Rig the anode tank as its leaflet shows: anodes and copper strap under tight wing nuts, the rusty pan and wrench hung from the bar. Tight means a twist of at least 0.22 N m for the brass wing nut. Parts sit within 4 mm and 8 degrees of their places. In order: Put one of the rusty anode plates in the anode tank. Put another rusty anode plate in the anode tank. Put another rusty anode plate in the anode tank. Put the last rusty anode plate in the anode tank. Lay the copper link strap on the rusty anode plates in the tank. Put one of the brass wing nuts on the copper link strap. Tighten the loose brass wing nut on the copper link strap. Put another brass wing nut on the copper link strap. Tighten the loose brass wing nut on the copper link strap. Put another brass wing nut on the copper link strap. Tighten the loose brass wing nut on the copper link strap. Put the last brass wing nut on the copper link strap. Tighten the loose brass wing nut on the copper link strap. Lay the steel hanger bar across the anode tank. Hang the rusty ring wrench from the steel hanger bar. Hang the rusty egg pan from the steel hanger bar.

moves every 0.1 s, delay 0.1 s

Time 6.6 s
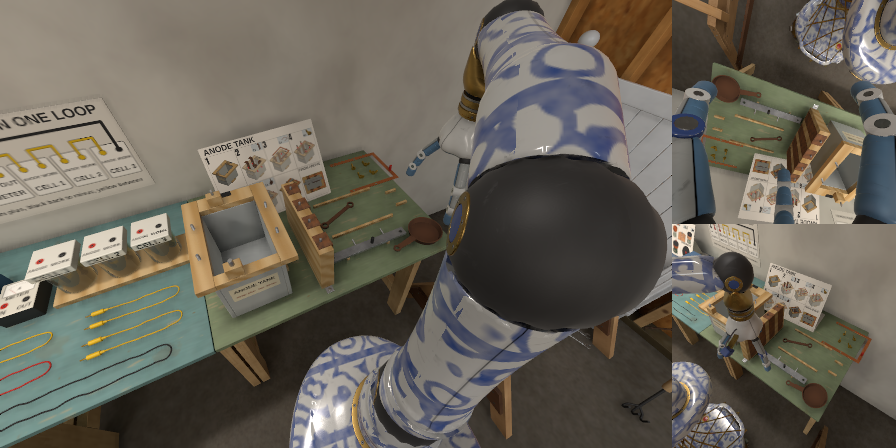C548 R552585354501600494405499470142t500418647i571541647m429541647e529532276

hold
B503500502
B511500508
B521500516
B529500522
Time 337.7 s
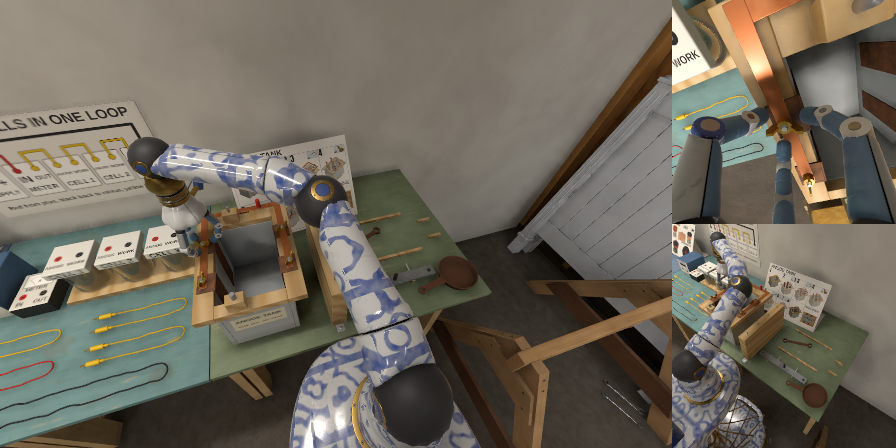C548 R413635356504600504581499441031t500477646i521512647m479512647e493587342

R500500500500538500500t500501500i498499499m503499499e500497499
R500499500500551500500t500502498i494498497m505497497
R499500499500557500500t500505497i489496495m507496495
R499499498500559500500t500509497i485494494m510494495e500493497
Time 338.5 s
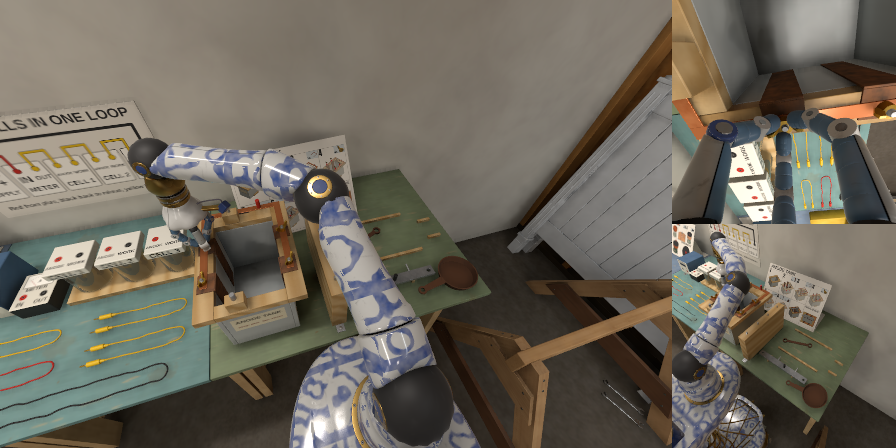C548 R412635358505600496453499412012t500487644i515504644m488506644e493582340

R500500500500559500500t500505498i489499496m508496496e499493496
R500500499500559500500
R500500499500559500500e499493496
R499500500500559500500
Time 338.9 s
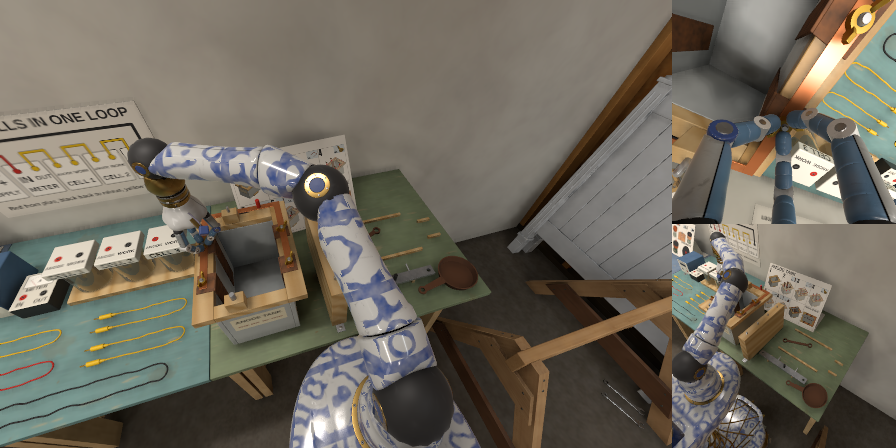C548 R413635359501600494402499479011t500487644i514504645m489506644e493578338

R499500500500559500500
R499501500500559500500i490500496e499493494
R499501501500559501500t500502499i494502498m504499498
R499501501500559501500t500501500i496504499m503500499
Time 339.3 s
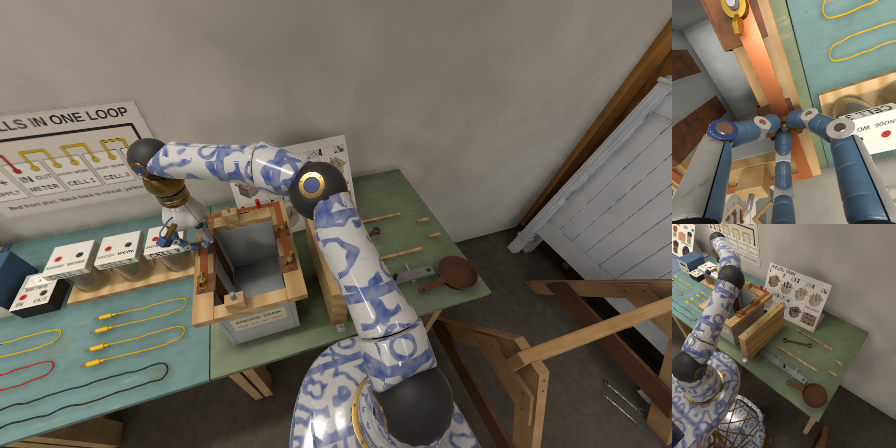C548 R415635359495600496428499569011t500487644i514504645m488505644e492574335

R499500501500559500500e498492493
R500500501500559500500
R500501501500559500500t500502499i495503499m505498498
R500500501500559500500t500503499i494502499m506498498e498493494
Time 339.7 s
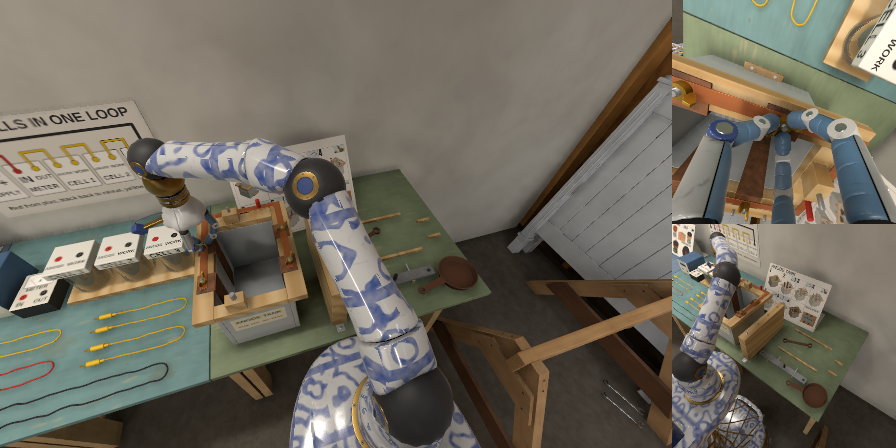C548 R416635358494600501506499600012t500486645i514505645m487506644e491570332

R500500502500559500500m507497497
R500501502501559500500t500503499i493500498
R500501501501559500500t500504498i494501498e497493492
R500501501500559500500
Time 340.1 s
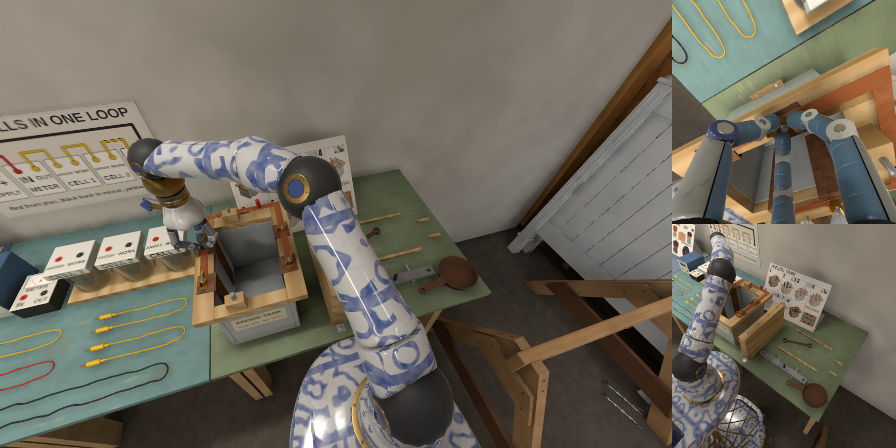C548 R415635357497600505580499560011t500487645i513504645m488506645e489567329

R500501501500559500500
R500501501501555500500
R501501501501534500500m508496497
R501501501500513500500
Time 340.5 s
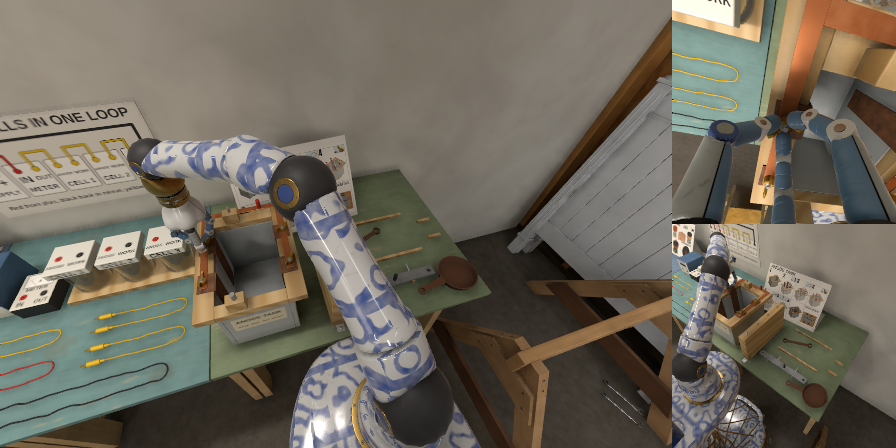C548 R414635356501600506600499492011t500488644i514505645m488507645e488564325

Rt500502499m508496496e501503503
hold
hold
R500501501500498500500i495501498m506497497
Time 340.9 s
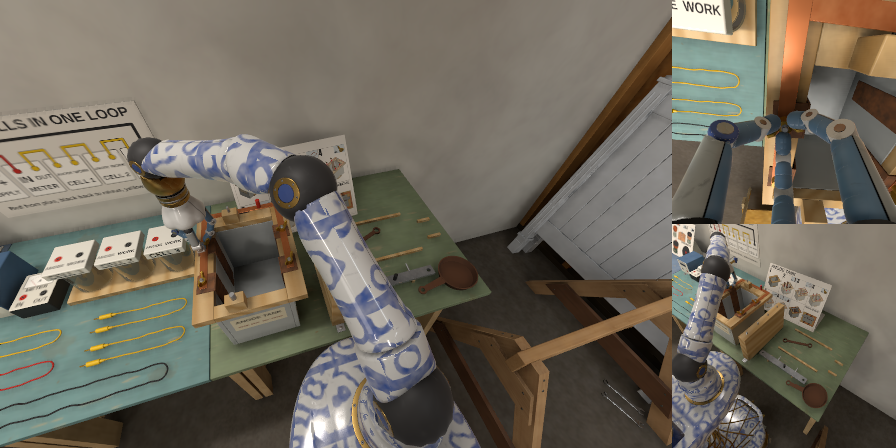C548 R414635356502600506599499489011t500487644i514505645m488506645e488565326

R500501501500496500500t500501500i498500500m502499500
R500501501500490500500t500499500i501500500m499500500
R500501500500481500500i501501500m499501500
R501501500500464500500t500498500i502501500m499501500
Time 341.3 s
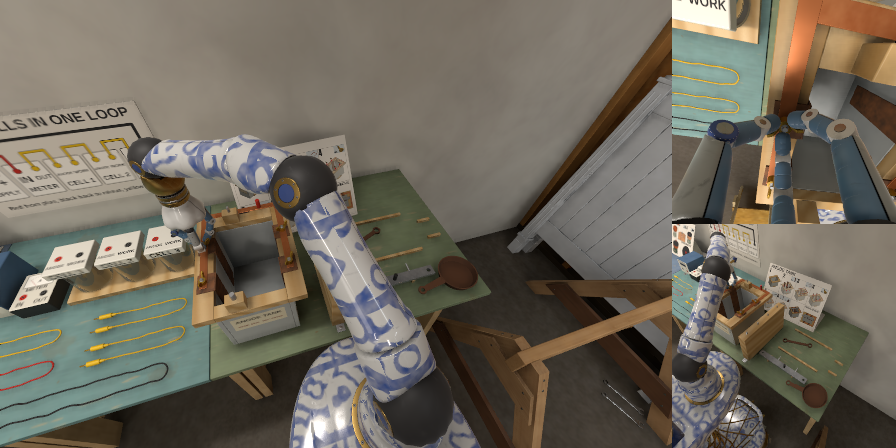C548 R414635356501600506600499503014t500486644i514505645m486506645e488565326

R501501500500449500500t500497500i503501500m499502500
R501500500500442500500t500493500i505503500m496504500e505507510
R501500500500440500500t500485501i510507501m489509501
R500500499500440500500t500483502i509508501
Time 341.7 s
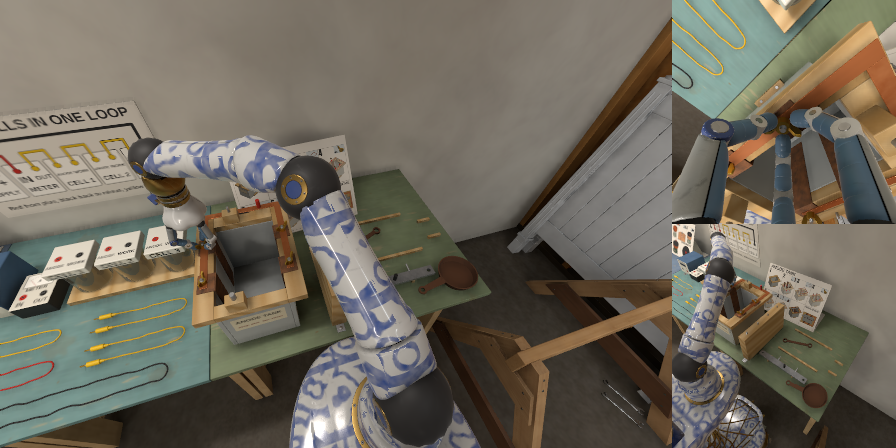C548 R416635357496600504567499574027t500479645i519508645m481510645e490568329

R500500499500441500500t500485502m493505501e504509509
R500500500500441500500t500494501
R500500501500441500500t500501500
R500500500500441500500t500504500e503509508
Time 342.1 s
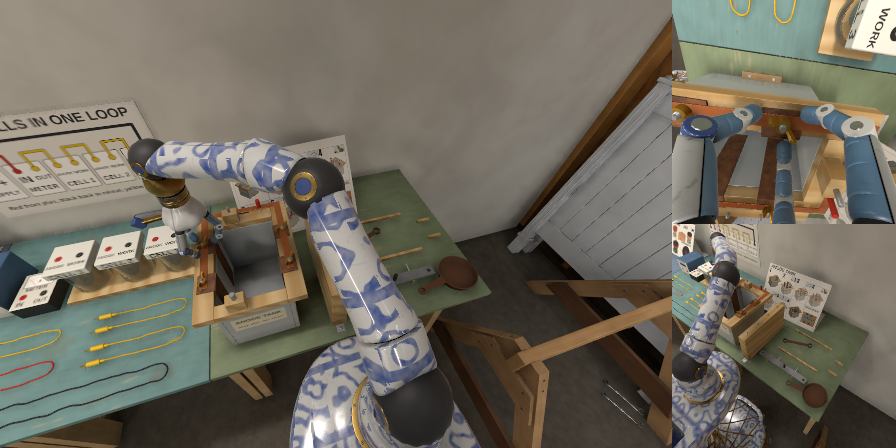C548 R416635359494600501497499600046t500466646i526514646m474515646e491570332

R500500499500440500500t500504500
R500500500500441500500
R500499500500441500500e502511508
R500499500500441500500
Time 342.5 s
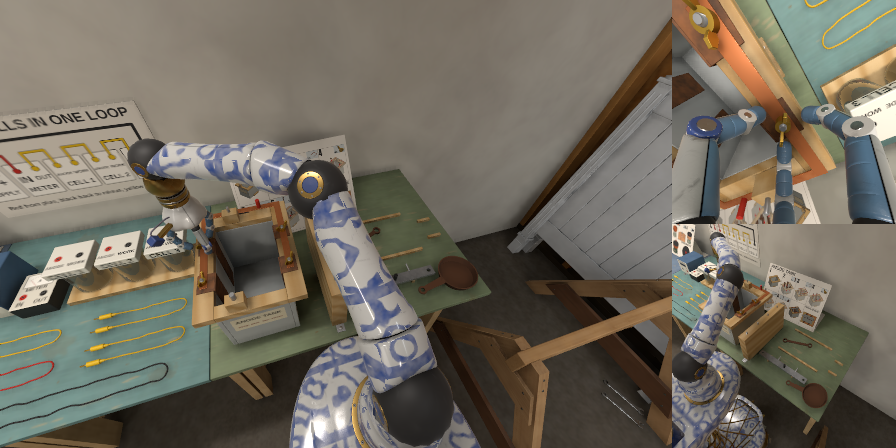C548 R414635360495600496421499562044t500470646i526514646m474515646e492574335

R501500501500441500500
R500500500500441500500e500509506
R500500499500441499500
R500500500500441499500
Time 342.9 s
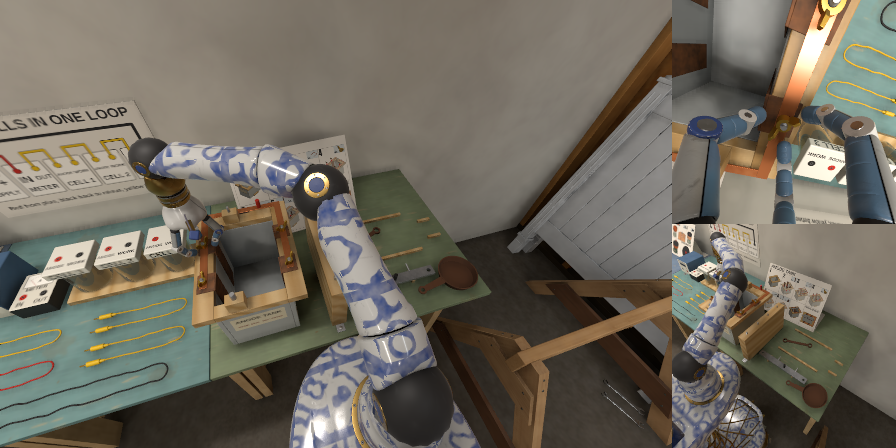C548 R412635359501600494405499469044t500470646i526514646m474515646e493579338

R500500500500440500500e500510505
R500500500500440500500
R500500501500441500500
R500499500500441500500e500508504
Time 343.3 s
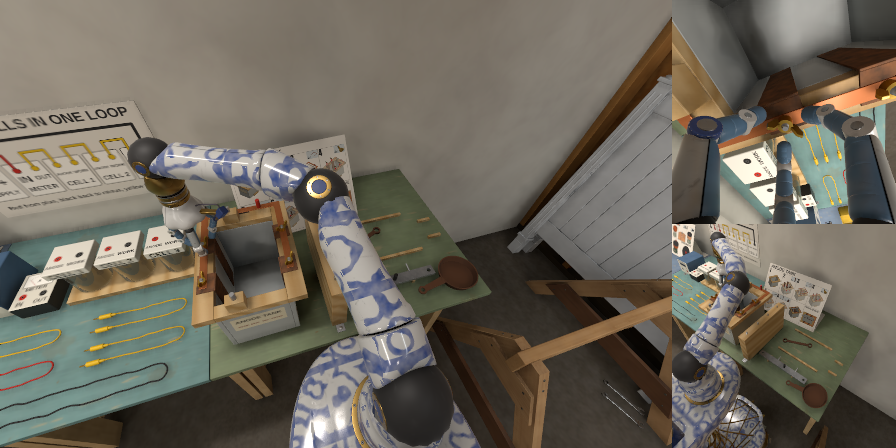C548 R412635358505600497463499407044t500470646i526514646m474515646e493582340

R500499500500441500500
R501500500500441500500e501509504
R500500499500441500500
R501500500500440500500
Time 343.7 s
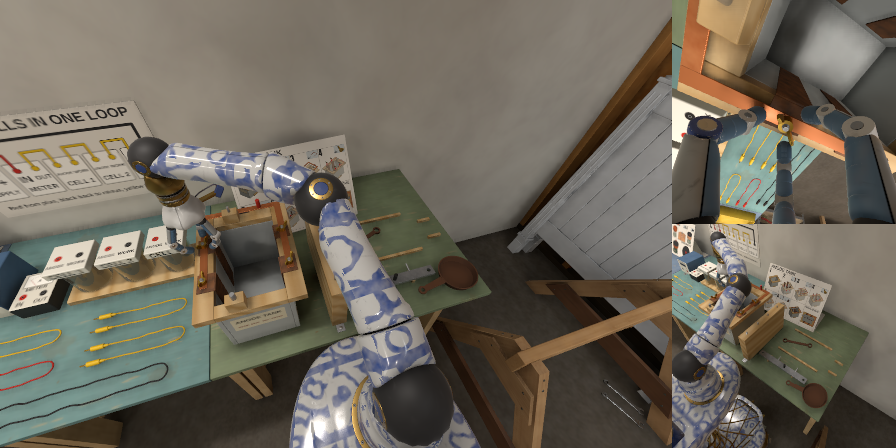C548 R413635356506600502548499412044t500470646i526514646m474515646e493585342

R500500500500444500500e500507503
R500500500500465500500
R500500500500487500500
hold
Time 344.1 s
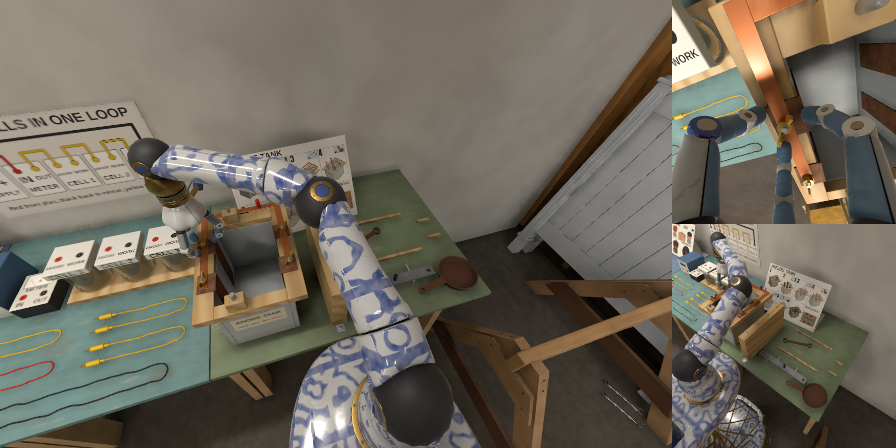C548 R414635356504600504586498449044t500470646i526514646m474515646e492588342

hold
R500500500500502500500t500502500i498499500m502499500
R500500500500505500500t500508500i493497500m506496500
R500500500500513500500t500511500i490495500m510494500
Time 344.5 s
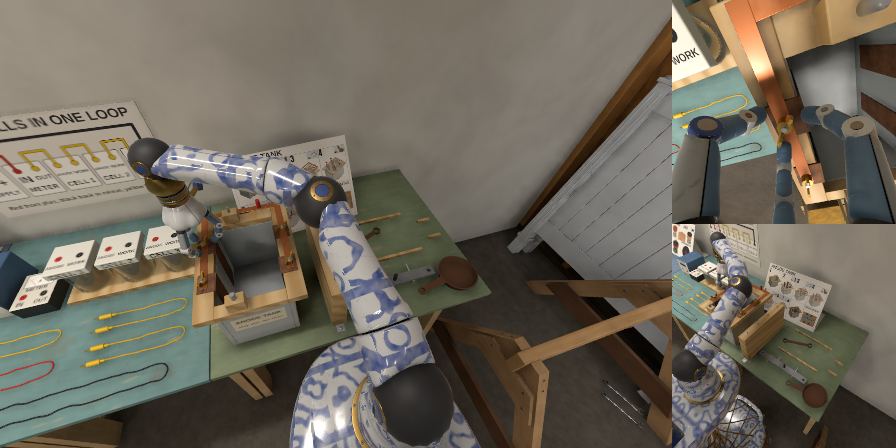C548 R413635356504600504584499446039t500473646i524513646m476514646e492587342

R500500500500522500500t500512500i490495500m510494500
R500500500500536500500t500501500i500500499m501499499e501497499
R500500501501549500500t500499499i498499498m504496497
R500500501501555500500t500502497i495497496m508493494e501495498
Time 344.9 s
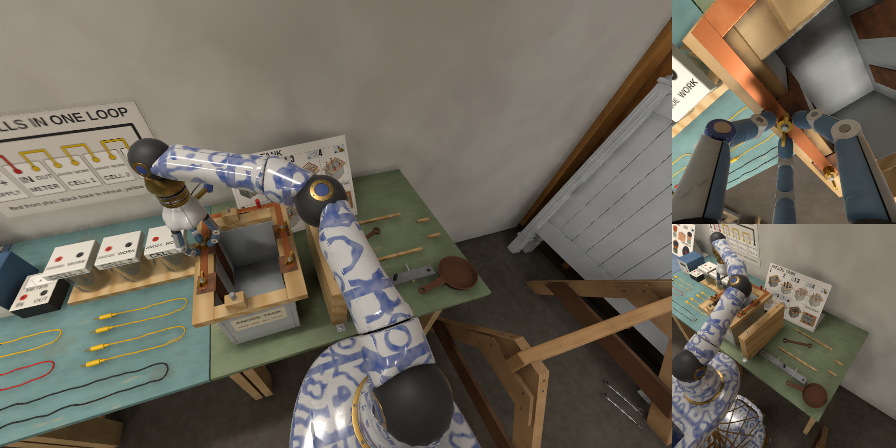C548 R413635356506600502557499418026t500481646i517510646m480514647e493586342

R501499500500556500500t500506497i492495496m511491494
R501500500500556500500t500505497m510494495
R500500500500556500500t500505498i493496497m507496497e500494497
R499500500500556500500
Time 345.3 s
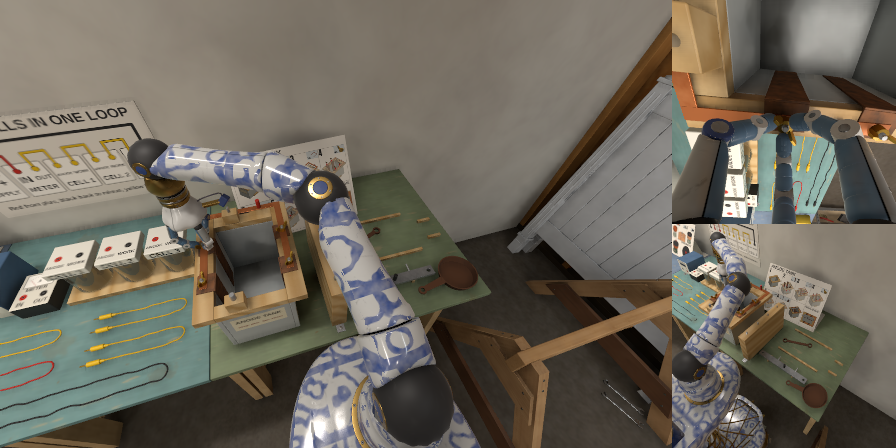C548 R412635358506600498469500405014t500484644i514507643m488507642e493583341

R500500500500556500500t500500501i498500500m500500501
R500500500500556500500i499501500m499501501e500493496
R500500500500555500500m499501501
R500500500500555500500t500501500i497500500m500500501
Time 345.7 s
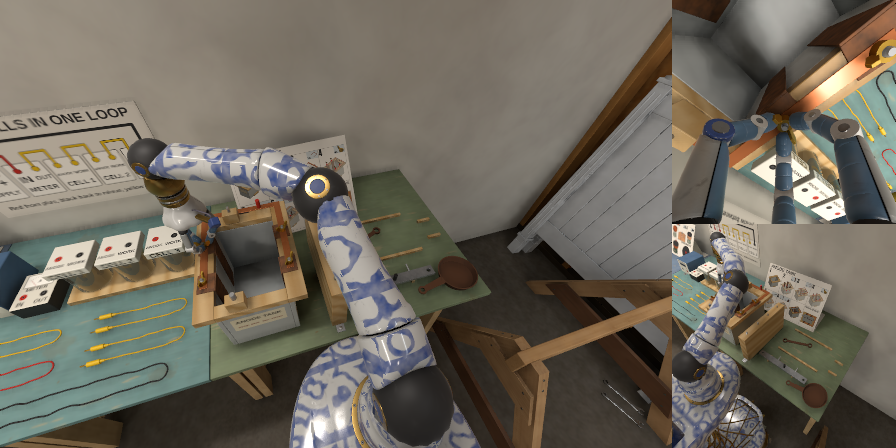C548 R412635359502600494409500458015t500484645i515507644m488507643e492579338

R499500500500556500500e500493495
R499500499500556501500
R500500500500556501500t500503499i496499499m502499499e500493496
R500501499500555500500t500505499i495498499m503499499
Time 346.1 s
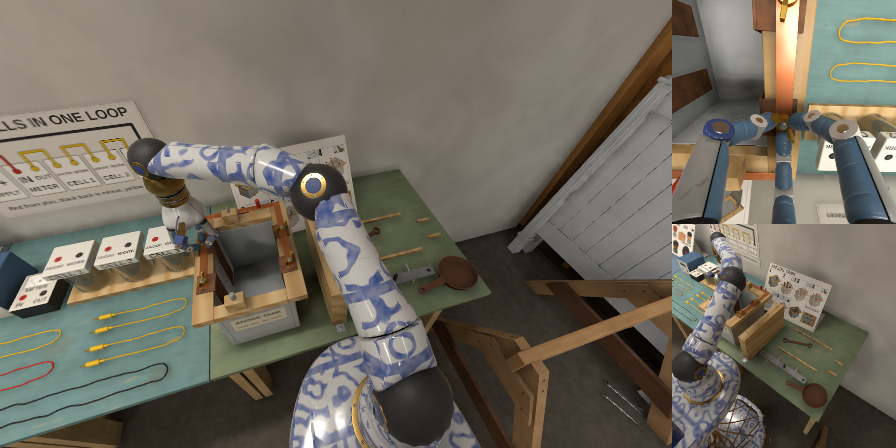C548 R413635360497600495404499528015t500483645i513507644m488506644e492577337

R499501500500556500500t500505498i495497498m504498498
R499500500500556500500t500506498i494496497m506497498e498493495
R499500500500556500500t500507497i493495496m507497497
R499501500500555500500t500508497i492495496m508497497
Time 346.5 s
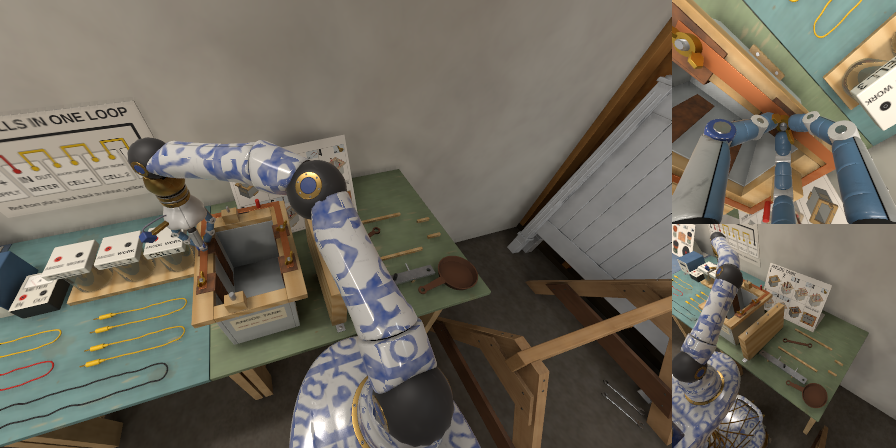C548 R415635359494600498465499594012t500484645i511507644m488505644e491573334

R499501499500555500500e498493494
R498501500500556500500
R498501501501552500500
R498500501501533500500
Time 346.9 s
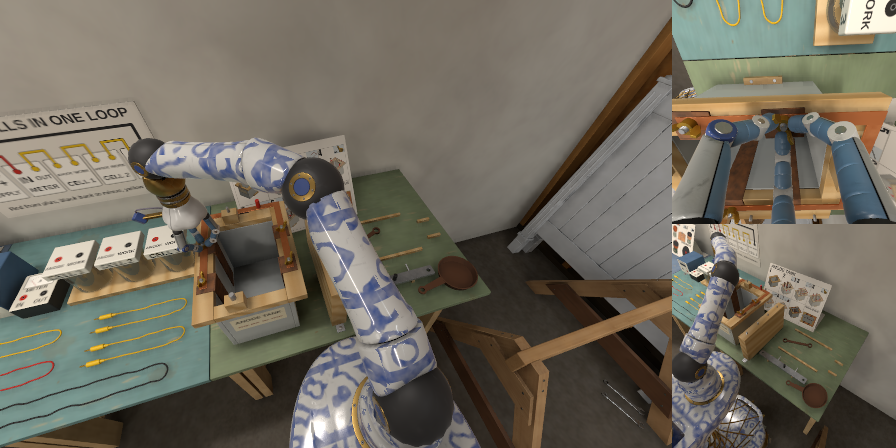C548 R416635358495600503543499590012t500485645i510508644m488505644e490569331

R499501501
R499501501500502501500t500506497i495493496m509497495
hold
hold
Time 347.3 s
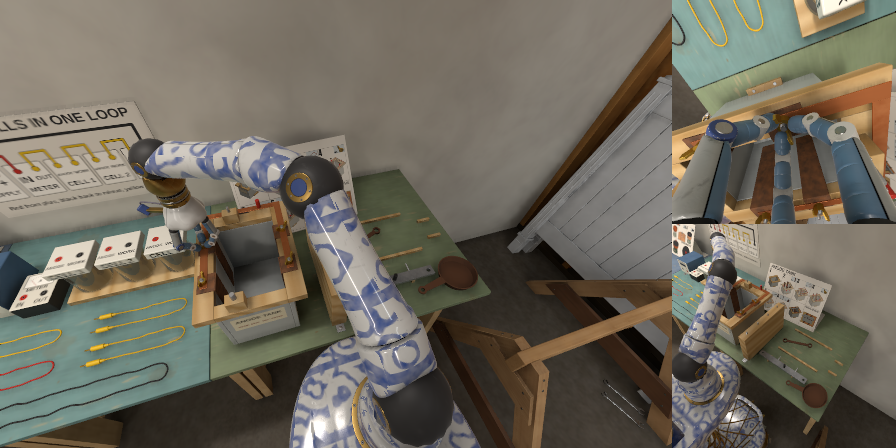C548 R416635357495600504553499585011t500485645i510508644m488505644e490568330

R498501501500498500500t500505498i496495498m507498497
R498501501500496500500t500502499i499499499m502499499
R499501501500490500500t500499500i501500500m500501500e500505504
R499501501500481500500i501500500m499501500
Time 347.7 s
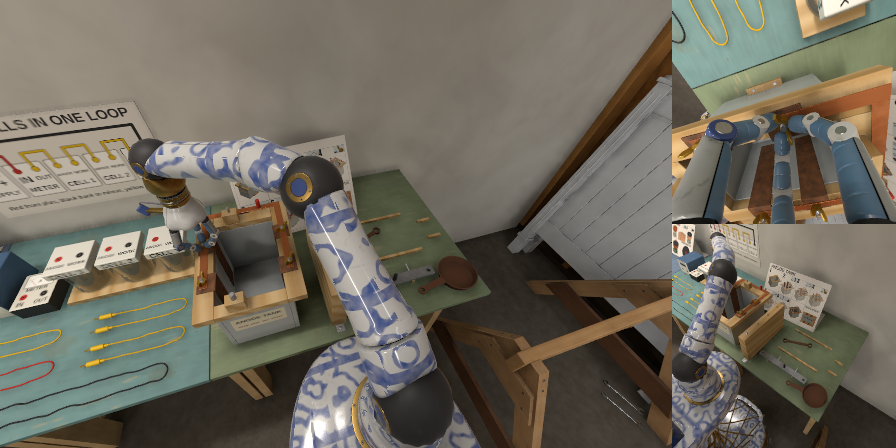C548 R416635358495600504547499588013t500485645i511509644m486505644e490569331

R499500501500464500500t500498500i502500500m499501500
R499500501500449500500t500497500i502501500m499503500
R500500501500441500500t500494500i506503500m497506500e503510509
R501500501500439500500t500489501i511506502m490510501
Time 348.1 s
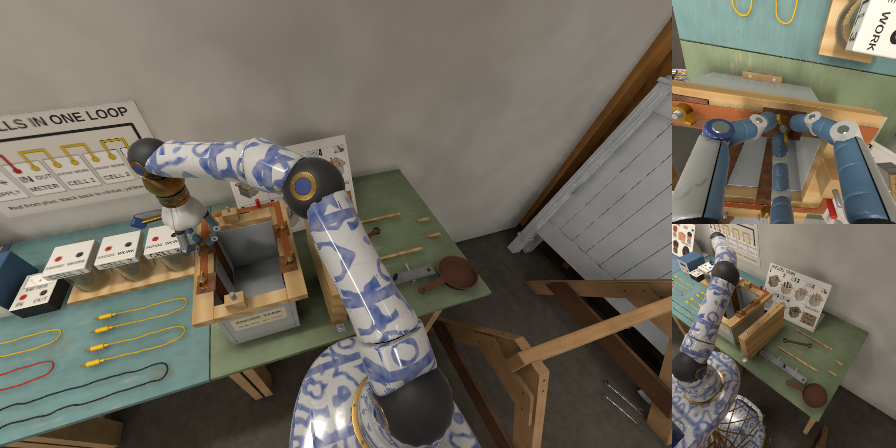C548 R415635359494600500484499599020t500481645i513510644m483504644e491571333

R501500501500438500500t500490501i511505502m488512502
R500499501500438500500t500493501i509503502m489513502e502510508
R500500500500439500500m495509501
R500500501500440500500m500501500
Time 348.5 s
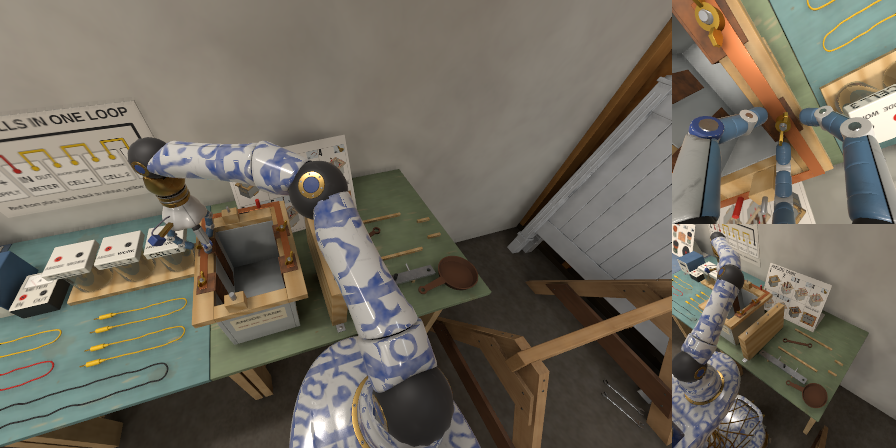C548 R414635360496600495413499549045t500471646i524514646m471518646e493575336

R500499500500440500500t500499500i501501500m503497500e500510506
R500499500500440500500i501501500
R500500500500441500500e500510506
R500500499501441500500
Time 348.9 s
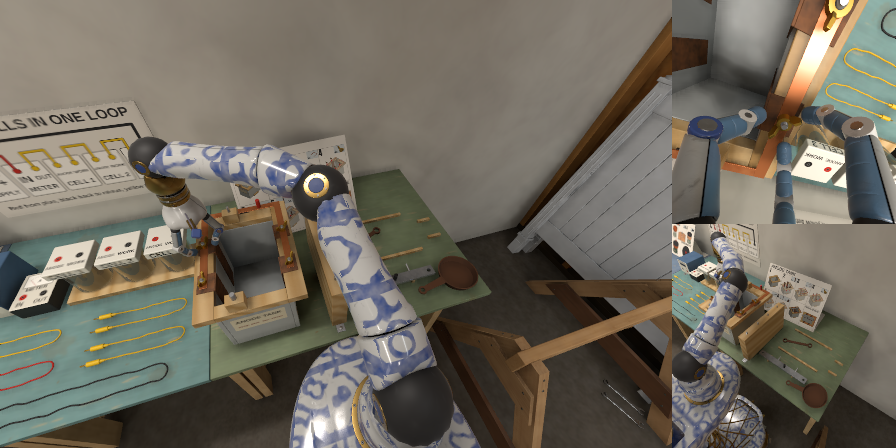C548 R412635359501600494407499464044t500470646i526515646m474515646e493579339

R500500499501440500500e500509505
R500500500500440500500
R500500500500440499500
R500499500500440500500e499508504
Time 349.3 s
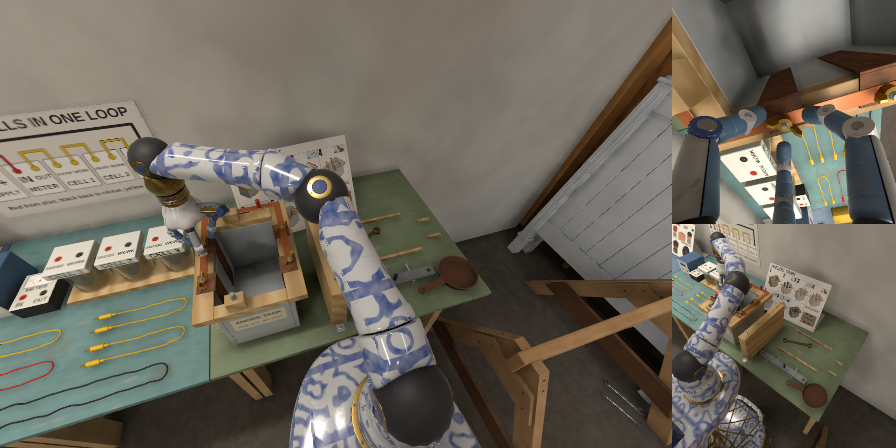C548 R412635358506600497469499405044t500470646i526515646m474515646e493582340

R500499500500440500500
R501499501500441500500
R500499500500441500500e500508503
R500500500500444500500
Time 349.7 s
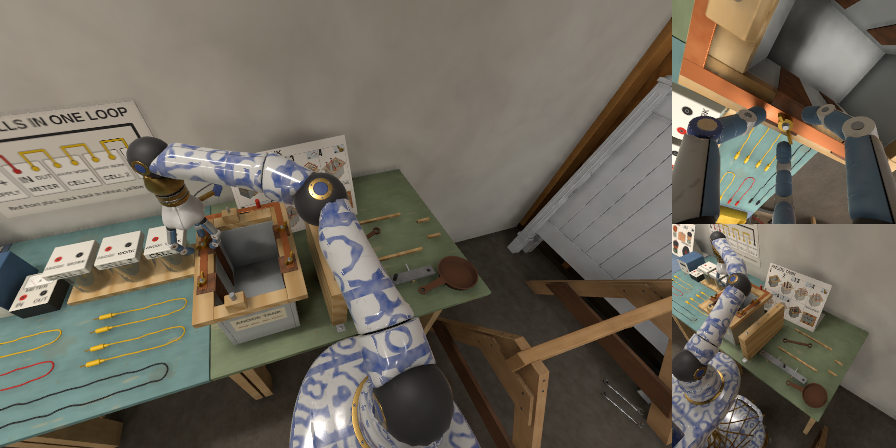C548 R412634356506600502543499410044t500470646i526515646m474515646e493585341

R500501500500464500500
hold
hold
hold
